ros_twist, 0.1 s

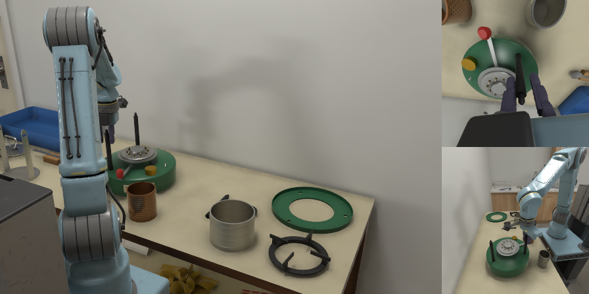R 417 251 169, 0 0 -100, -40 92 0, 22. Camera -472 -569 668, 81 41 -41, 46 -89 1

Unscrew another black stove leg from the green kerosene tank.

twist: {linear: {x: 0.000, y: 0.000, z: 0.000}, angular: {x: 0.00, y: 0.00, z: 0.00}}
gripper: {position: 0.000}
